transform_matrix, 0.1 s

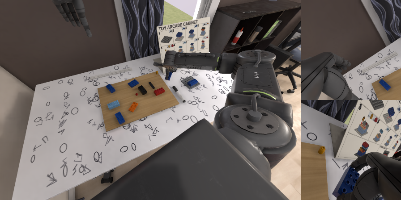R 510 -441 782, 0 1 -100, 61 -79 -1, 57, tips 12 6 105, 19 77 106, 4 76 105, -8 35 47, -18 35 43. L 562 -82 1120, 0 0 -100, -100 0 0, 81, tips 13 10 103, 18 -89 104, 3 -90 105, -11 -90 102, -24 -88 86. Base. Head -33 55. Camera 114 -42 1278, 48 -32 -82, -55 -84 0
right matrix: 0.790 0.613 0.002 0.510 0.613 -0.790 0.009 -0.441 0.007 -0.006 -1.000 0.782; gripper: 0.057; thumb: 0.012 0.006 0.105; index: 0.019 0.077 0.106; middle: 0.004 0.076 0.105; ring: -0.008 0.035 0.047; little: -0.018 0.035 0.043
left matrix: 0.001 -1.000 -0.003 0.562 -1.000 -0.001 0.003 -0.082 -0.003 0.003 -1.000 1.120; gripper: 0.081; thumb: 0.013 0.010 0.103; index: 0.018 -0.089 0.104; middle: 0.003 -0.090 0.105; ring: -0.011 -0.090 0.102; little: -0.024 -0.088 0.086
base: 0.000 0.000 0.000
head: -0.580 0.953

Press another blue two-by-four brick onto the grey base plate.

right matrix: 0.893 0.451 0.003 0.496 0.451 -0.893 0.009 -0.466 0.007 -0.007 -1.000 0.782; gripper: 0.042; thumb: 0.015 0.049 0.092; index: 0.019 0.058 0.106; middle: 0.004 0.049 0.099; little: -0.018 0.034 0.044
